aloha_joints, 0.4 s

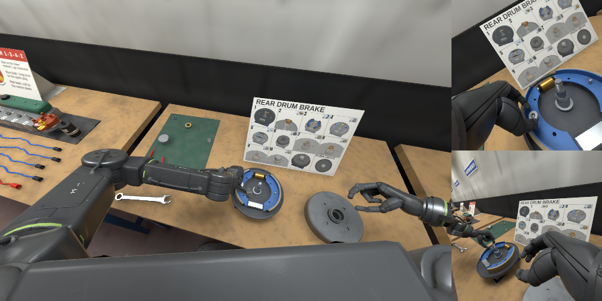R joints 82 131 -111 123 149 -49 -35, 233 -372 221, -5 76 -64, 100 7 0, 19, tips 12 23 104, 20 55 105, 6 55 105, -8 33 56, -18 33 50. L joints 61 21 -101 121 18 -74 97, 360 -76 93, -7 -23 -97, -95 30 0, 11, tips 13 -23 104, 13 -56 105, 6 -37 58, -8 -34 52, -18 -34 47. Torso joints 783. Base. Head -3 54. Camera 124 -6 643, 58 -3 -81, -5 -100 0
[1.062, 0.371, -1.757, 2.112, 0.315, -1.289, 1.696, 0.14, 0.013, -0.023, 0.104, 0.013, -0.056, 0.105, 0.006, -0.037, 0.058, -0.008, -0.034, 0.052, -0.018, -0.034, 0.047, 1.439, 2.285, -1.945, 2.139, 2.600, -0.861, -0.611, 0.24, 0.012, 0.023, 0.104, 0.020, 0.055, 0.105, 0.006, 0.055, 0.105, -0.008, 0.033, 0.056, -0.018, 0.033, 0.050, 0.783, 0.000, 0.000, 0.000, -0.051, 0.950]

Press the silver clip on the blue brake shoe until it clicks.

[1.063, 0.371, -1.757, 2.112, 0.316, -1.289, 1.697, 0.07, 0.013, -0.026, 0.104, 0.013, -0.051, 0.105, 0.006, -0.037, 0.062, -0.008, -0.034, 0.055, -0.018, -0.033, 0.050, 1.439, 2.285, -1.945, 2.139, 2.600, -0.861, -0.612, 0.24, 0.012, 0.022, 0.104, 0.019, 0.054, 0.105, 0.006, 0.055, 0.105, -0.009, 0.034, 0.056, -0.018, 0.033, 0.050, 0.783, 0.000, 0.000, 0.000, -0.051, 0.950]
